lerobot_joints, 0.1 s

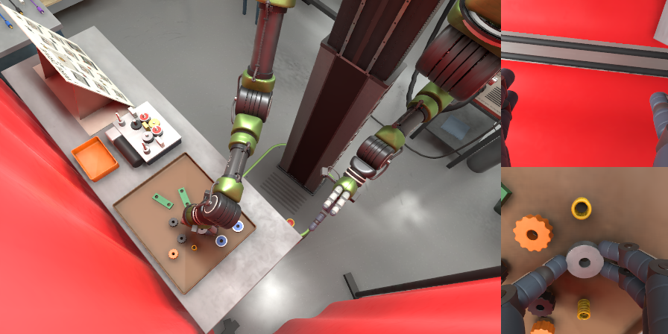R joints -28 20 76 -39 -93 -95, 564 -41 871, 0 1 -100, -51 86 1, 29, tips 0 -25 145, 12 21 147, -12 22 146. L joints -7 -55 140 -10 -31 13, 360 216 1070, 100 0 7, 7 0 -100, 126, tips 0 75 145, 12 -74 147, -12 -74 147. Torso joints 696. Base. Camera 694 193 1857, -36 -24 -90, -67 74 7
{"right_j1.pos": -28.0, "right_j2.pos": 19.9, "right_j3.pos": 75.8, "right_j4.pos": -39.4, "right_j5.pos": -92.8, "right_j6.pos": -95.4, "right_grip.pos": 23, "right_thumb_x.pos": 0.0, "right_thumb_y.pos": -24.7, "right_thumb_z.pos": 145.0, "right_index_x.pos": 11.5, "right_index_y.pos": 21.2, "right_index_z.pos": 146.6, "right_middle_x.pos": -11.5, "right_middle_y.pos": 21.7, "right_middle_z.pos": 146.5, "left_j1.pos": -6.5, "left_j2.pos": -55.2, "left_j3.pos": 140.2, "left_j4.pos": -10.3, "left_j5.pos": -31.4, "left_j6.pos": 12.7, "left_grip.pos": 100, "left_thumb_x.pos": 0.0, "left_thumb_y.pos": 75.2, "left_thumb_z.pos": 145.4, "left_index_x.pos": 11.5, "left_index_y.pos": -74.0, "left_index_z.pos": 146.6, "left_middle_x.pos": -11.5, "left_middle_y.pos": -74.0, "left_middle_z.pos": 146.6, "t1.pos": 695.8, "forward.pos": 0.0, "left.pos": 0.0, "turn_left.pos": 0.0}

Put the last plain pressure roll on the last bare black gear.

{"right_j1.pos": -27.9, "right_j2.pos": 19.9, "right_j3.pos": 76.5, "right_j4.pos": -39.2, "right_j5.pos": -93.4, "right_j6.pos": -95.9, "right_grip.pos": 11, "right_thumb_x.pos": 0.0, "right_thumb_y.pos": -16.6, "right_thumb_z.pos": 142.8, "right_index_x.pos": 11.5, "right_index_y.pos": 15.3, "right_index_z.pos": 145.2, "right_middle_x.pos": -11.5, "right_middle_y.pos": 15.2, "right_middle_z.pos": 144.7, "left_j1.pos": -6.5, "left_j2.pos": -55.2, "left_j3.pos": 140.2, "left_j4.pos": -10.2, "left_j5.pos": -31.5, "left_j6.pos": 12.7, "left_grip.pos": 100, "left_thumb_x.pos": 0.0, "left_thumb_y.pos": 75.2, "left_thumb_z.pos": 145.4, "left_index_x.pos": 11.5, "left_index_y.pos": -74.1, "left_index_z.pos": 146.5, "left_middle_x.pos": -11.5, "left_middle_y.pos": -74.1, "left_middle_z.pos": 146.5, "t1.pos": 695.7, "forward.pos": 0.0, "left.pos": 0.0, "turn_left.pos": 0.0}
